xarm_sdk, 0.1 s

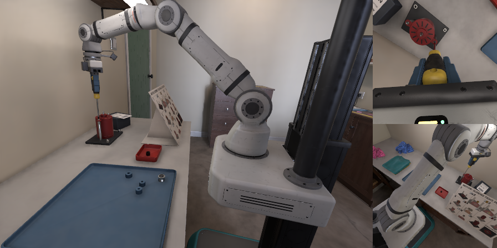R 731 -76 1046, 1 1 -100, -78 62 0, 31. Base. Camera 156 613 1164, 19 -93 -31, -97 -22 6
arm.set_servo_cartesian([731.1, -76.3, 1046.3, -180.0, 0.8, -128.6])
arm.set_gripper_position(243)
base.move(0.0, 0.0, 0.0)

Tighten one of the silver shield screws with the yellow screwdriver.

arm.set_servo_cartesian([731.3, -76.3, 1048.0, -180.0, 0.7, -126.6])
arm.set_gripper_position(169)
base.move(0.0, 0.1, 0.0)
